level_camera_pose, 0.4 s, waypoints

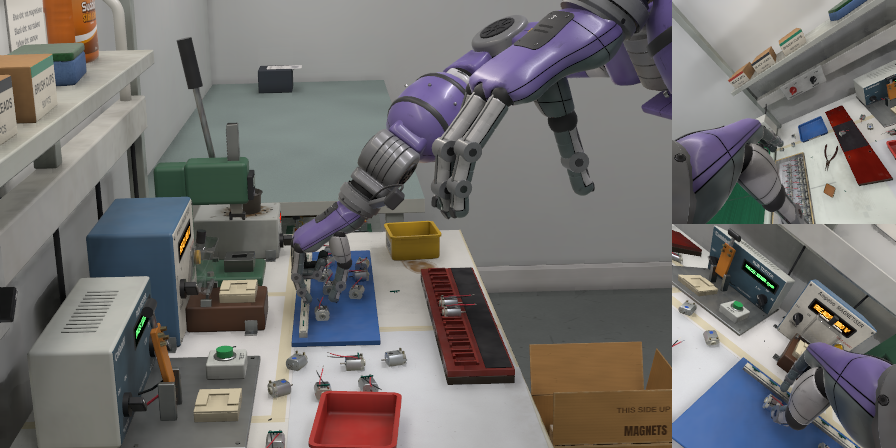R -36 525 1419, 0 100 0, -100 0 -8, 12, tips 15 28 124, 15 66 125, 6 44 74, -10 40 66. L 133 201 766, 0 100 0, 95 0 32, 96, tips 15 12 123, 21 -106 124, 4 -106 125, -13 -107 122. Base. Camera 570, -1 28 96, 100 3 0
R491631605500600500400500492012t500500500i500500500m500500500r500500500 L533550441500600500595500532096t500500500i500500500m500500500r500500500 B500500500

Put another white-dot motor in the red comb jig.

R492635605500600500400500493012m500500499r500501499
